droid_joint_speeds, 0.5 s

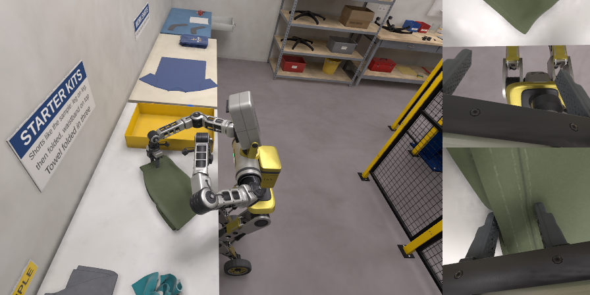R joints 83 31 -93 63 -86 76 -11, 570 -195 815, 3 13 -99, -68 73 8, 45. L joints 121 31 -82 118 -50 99 -104, 268 81 1081, -9 2 -100, -27 -96 0, 107. Torso joints 345. Base. Camera 314 882 2010, -10 -72 -68, -99 4 11

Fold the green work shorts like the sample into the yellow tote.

[-0.01, 0.01, 0.02, 0.02, 0.03, 0.01, 0.00, 0.70, 0.00, 0.00, 0.00, 0.00, 0.00, 0.00, 0.00, 0.03, 0.000, 0.000, 0.000, 0.000]
